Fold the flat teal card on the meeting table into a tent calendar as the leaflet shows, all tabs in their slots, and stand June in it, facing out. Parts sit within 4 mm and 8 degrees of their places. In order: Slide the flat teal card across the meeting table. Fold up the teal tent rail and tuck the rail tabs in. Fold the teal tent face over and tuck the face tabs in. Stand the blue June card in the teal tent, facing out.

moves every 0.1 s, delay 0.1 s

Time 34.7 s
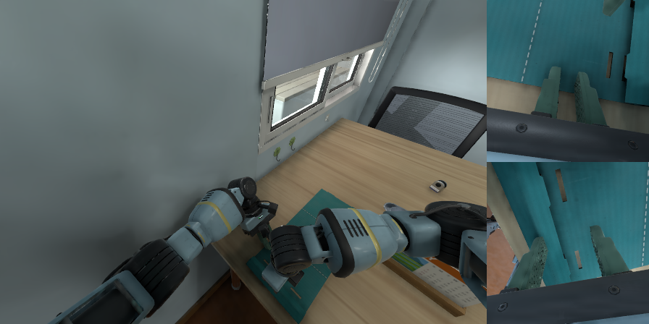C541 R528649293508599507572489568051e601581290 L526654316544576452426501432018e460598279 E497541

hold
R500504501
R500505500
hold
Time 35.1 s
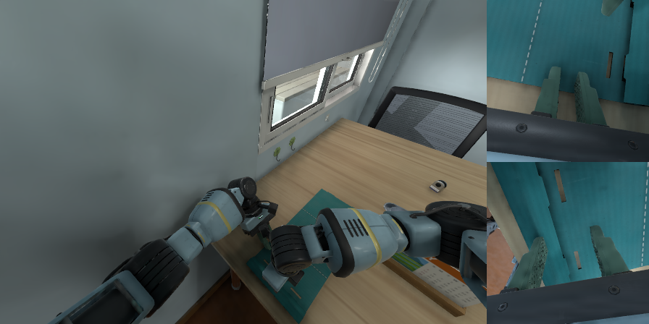C541 R528650293508599507572489568050e600581290 L526654316544576452426501432018e460598279 E497541

R500503501
hold
hold
R501503502
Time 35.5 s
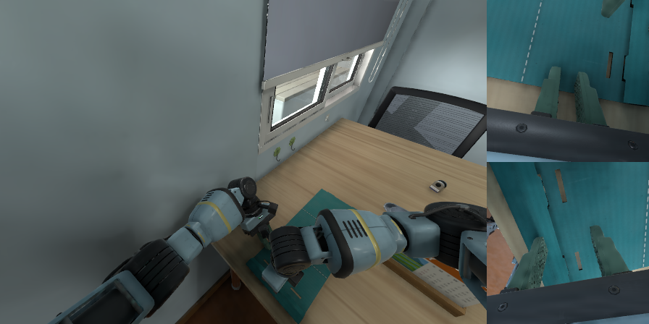C541 R528650293508599507572489568051e600581290 L526654316544576452426501432018e460598279 E497541

R502503503
R503503503
R503503503
R503503504
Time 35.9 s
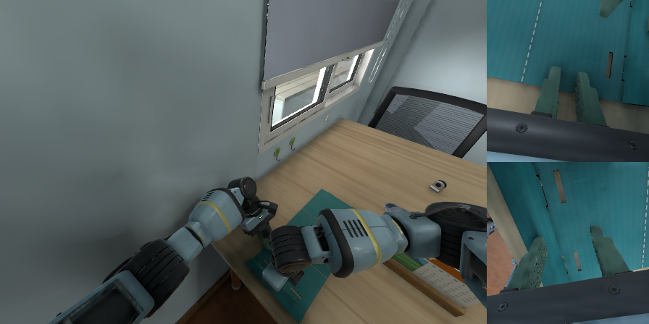C541 R529650293507599507572490568051e601581290 L526654316545576452426501432018e460598280 E497541

R503504504
hold
hold
R501500502
